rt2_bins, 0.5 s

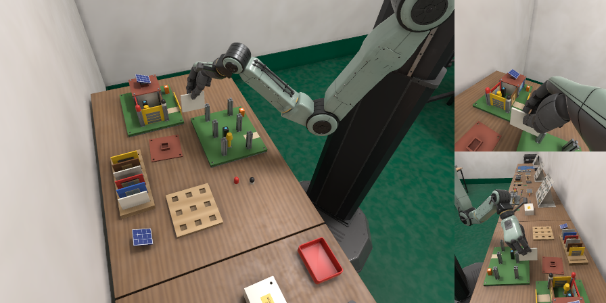R 299 -546 990, 33 -24 -91, -52 -85 4, 0, tips 20 48 149, 31 66 150, 8 66 150, -14 51 67. Base. Camera 914 95 1675, -52 -41 -75, -63 78 1

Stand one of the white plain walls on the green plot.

0 55 150 132 126 129 128 255 128 128 128 128 128 128 128 128 128 128 128 128 128 128 128
